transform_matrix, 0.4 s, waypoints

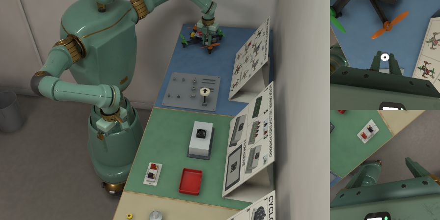R 539 -435 1067, 0 0 -100, 0 -100 0, 110. L 389 448 969, 0 -1 -100, 99 14 0, 22. Base. Camera 1234 -983 2006, -46 56 -68, 80 60 -4
right matrix: 1.000 0.000 -0.001 0.539 0.000 -1.000 0.001 -0.435 -0.001 -0.001 -1.000 1.067; gripper: 0.110
left matrix: -0.143 0.990 0.001 0.389 0.990 0.143 -0.009 0.448 -0.009 -0.001 -1.000 0.969; gripper: 0.022
base: 0.000 0.000 0.000

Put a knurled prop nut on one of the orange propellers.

right matrix: 1.000 -0.001 -0.001 0.539 -0.001 -1.000 0.001 -0.435 -0.001 -0.001 -1.000 1.066
left matrix: -0.338 0.941 0.000 0.373 0.941 0.338 0.003 0.513 0.002 0.001 -1.000 0.960; gripper: 0.016
